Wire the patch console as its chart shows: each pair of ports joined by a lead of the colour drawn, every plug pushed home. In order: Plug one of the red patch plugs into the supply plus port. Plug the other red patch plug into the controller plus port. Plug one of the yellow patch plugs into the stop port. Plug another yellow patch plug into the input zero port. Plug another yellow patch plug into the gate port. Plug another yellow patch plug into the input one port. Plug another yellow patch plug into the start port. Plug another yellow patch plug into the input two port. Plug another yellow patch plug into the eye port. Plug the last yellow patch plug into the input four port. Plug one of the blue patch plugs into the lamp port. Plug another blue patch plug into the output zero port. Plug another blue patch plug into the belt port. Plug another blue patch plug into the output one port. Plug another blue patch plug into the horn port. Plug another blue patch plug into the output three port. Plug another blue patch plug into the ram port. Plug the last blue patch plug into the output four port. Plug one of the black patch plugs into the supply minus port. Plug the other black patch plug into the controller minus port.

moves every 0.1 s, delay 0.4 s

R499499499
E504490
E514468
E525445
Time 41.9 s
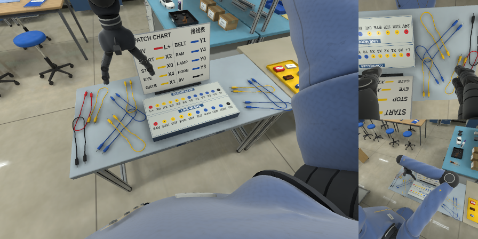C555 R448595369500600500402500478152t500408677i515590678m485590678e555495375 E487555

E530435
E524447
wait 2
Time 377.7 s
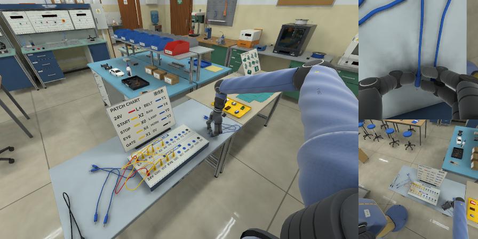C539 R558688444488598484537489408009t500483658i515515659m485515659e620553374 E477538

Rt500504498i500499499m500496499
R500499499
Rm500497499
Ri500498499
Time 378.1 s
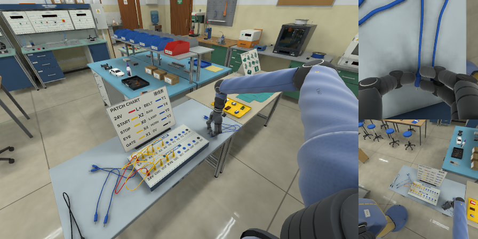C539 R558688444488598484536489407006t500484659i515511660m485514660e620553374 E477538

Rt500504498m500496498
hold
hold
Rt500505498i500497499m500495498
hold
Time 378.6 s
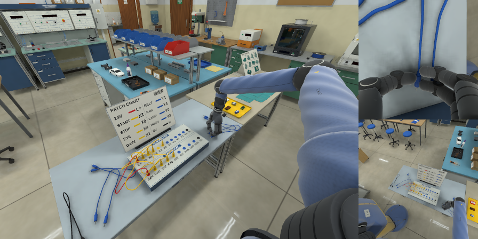C539 R558688444488598484536489407005t500485658i515511660m485513660e620553374 E477538

Rt500506497i500496498m500494497
hold
Rt500507496i500495497m500493496
hold
hold
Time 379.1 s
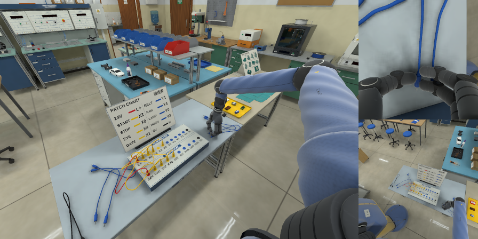C539 R558688444488598484536489407004t500485658i515511660m485513660e620553374 E477538

Rt500509496i500494497m500492496
hold
hold
R500497499t500510495i500493497m500490495
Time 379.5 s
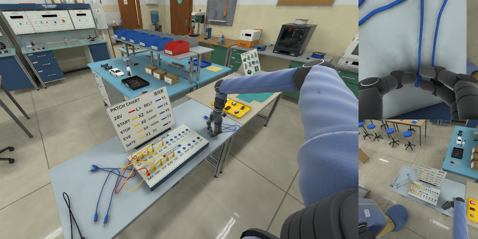C539 R558688444488598484536489407004t500485658i515511659m485513660e620553374 E477538

R500493499
R499484499t500511493i500492496m500489494
R498476498500502500500e501490499
R499472497500508500500
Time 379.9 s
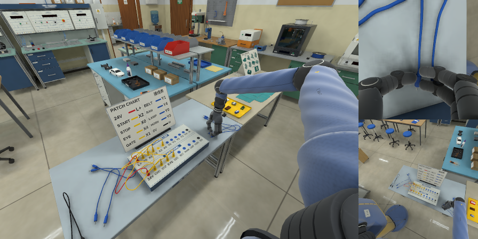C539 R558688444488598484536490407004t500486658i515511659m485513661e620553374 E477538

R499471497500514500500t500513492i500491495m500488493
R498475497500520500500
R497481496499526500500
R496484495499530500500t500514491i500490494m500486492
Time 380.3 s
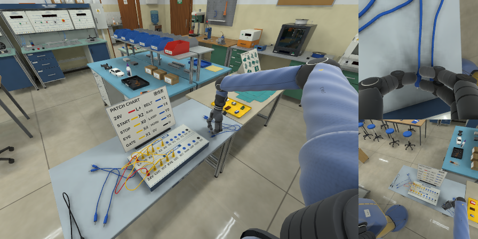C539 R558683444488598484535490407003t500486659i515510659m485513661e622550372 E477538

R495484495500531500500e517503488
R494484495500531500500e515501489
R494484494500532500500e515503489
R494485494500532501500e514504489
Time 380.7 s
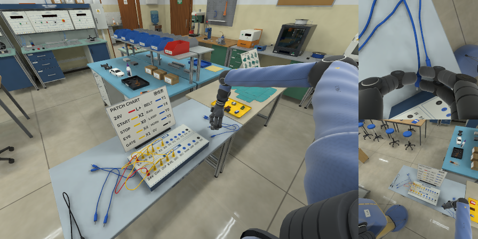C539 R558672443484598489506490401003t500486659i515510659m485513661e629548368 E477538

R495487494500532501500
R495486494500532500500
R494486494499532500500
R493486494499532500500
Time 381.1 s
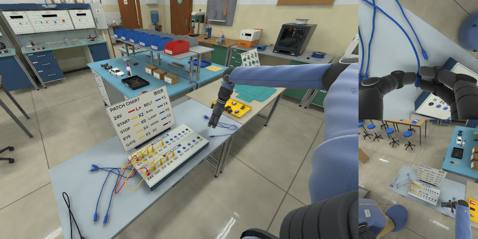C539 R555666442481598498459490410003t500486659i515510659m485513661e637549362 E477538

R494486494500531500500e503499497
R495486494500532500500e502496498
R495485494500532500500
R495486494500532500500
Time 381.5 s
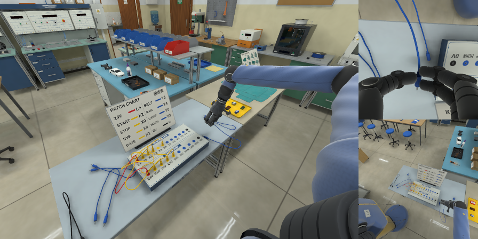C539 R553661440481598506425490435003t500486659i515510659m485513661e642550358 E477538

R494486494499532500500
R492485494497531500500
R492485494496531500500e487494511
R491486493494531501500e486488511
